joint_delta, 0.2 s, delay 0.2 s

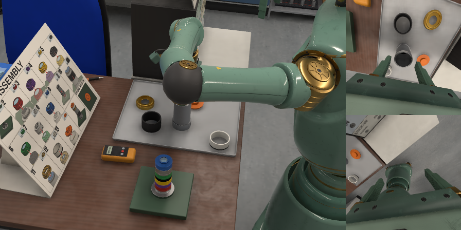R joints 125 44 -81 129 -106 122 -135, 380 -158 263, 0 0 -100, 0 -100 0, 110. L joints 127 53 -114 122 125 -93 119, 456 229 129, 0 0 -100, 43 -90 0, 64. Torso joints 192. Base. Camera -87 1172 1032, 39 -63 -67, -84 -54 3

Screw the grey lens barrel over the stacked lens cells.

L446497491497430538495500 B500500500
